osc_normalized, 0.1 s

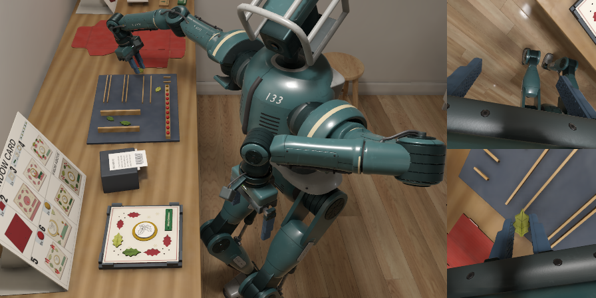R 143 -759 56, -30 16 -94, 88 43 -20, 23. L 324 262 259, 0 0 -100, 0 -100 0, 110. Base. Camera 794 830 1084, -43 -63 -65, -84 53 4

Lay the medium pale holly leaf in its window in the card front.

[0.043, 0.095, 0.077, 0.037, -0.036, 0.102, 1.00, 0.000, 0.000, 0.000, 0.000, 0.000, 0.000, -1.00, 0.000, 0.000, 0.000]
